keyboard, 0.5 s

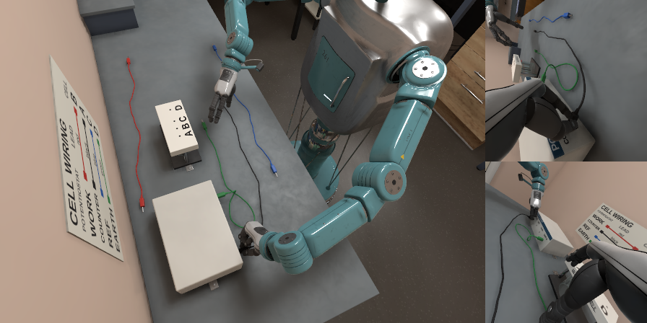R -28 707 599, -14 94 -32, -36 -34 -87, 96, tips 15 -12 123, 21 106 124, 4 106 125. L 50 782 167, -38 88 -28, 31 -16 -94, 0, tips 17 -37 123, 16 -57 125, 6 -45 63. Base. Camera 1711, 5 87 50, 100 -6 0

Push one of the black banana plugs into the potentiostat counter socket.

L> s1
